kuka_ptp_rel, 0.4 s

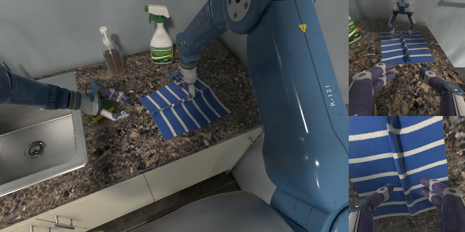R joints 128 7 86 -7 -39 -1, 608 -272 55, 4 -1 -100, 100 2 4, 55, tips 0 -36 145, 12 36 147, -12 36 146. L joints 118 -7 80 73 -66 -48, 592 -21 96, -6 -84 -54, -100 6 2, 49, tips 0 34 145, 12 -32 146, -12 -32 146. Torso joints 790. Camera 147 -27 631, 52 -22 -82, -38 -92 1

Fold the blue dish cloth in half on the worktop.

R: PTP_REL {A1 -3.00, A2 10.94, A3 -7.97, A4 -5.91, A5 -4.97, A6 -10.56}
R: GRIP(55.6)
L: PTP_REL {A1 -7.14, A2 -6.41, A3 -5.05, A4 10.87, A5 -2.03, A6 -12.48}
L: GRIP(49.8)
